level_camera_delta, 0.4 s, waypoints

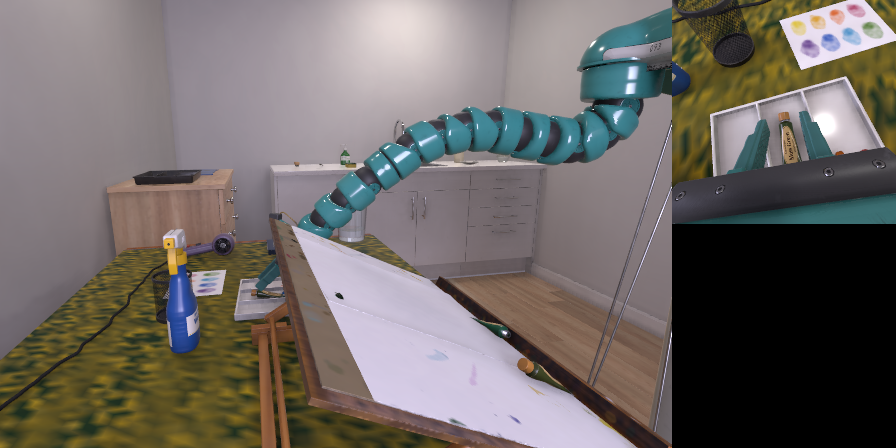R -179 339 900, -71 71 0, -7 -8 99, 38. Camera 388, 0 22 98, 100 1 0

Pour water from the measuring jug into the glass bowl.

R501457500500502500500
